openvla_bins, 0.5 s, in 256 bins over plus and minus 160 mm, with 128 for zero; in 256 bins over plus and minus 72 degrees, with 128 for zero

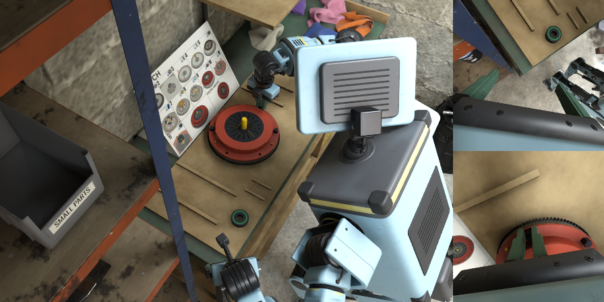R 130 -169 1538, 0 57 82, 75 54 -37, 14. L 11 305 1107, -9 12 99, 98 -16 11, 110. Base. Camera 1237, 0 -57 -82

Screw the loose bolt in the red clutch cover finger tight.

129 129 127 128 147 155 66 128 128 128 128 128 128 255 128 128 128
